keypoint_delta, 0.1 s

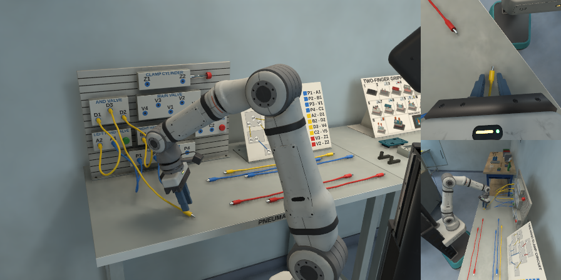R -71 562 897, 29 96 0, -19 5 -98, 26. Base. Camera 606, 0 37 93, 100 0 0

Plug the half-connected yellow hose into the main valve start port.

R500515501500500500500500500 B500500500
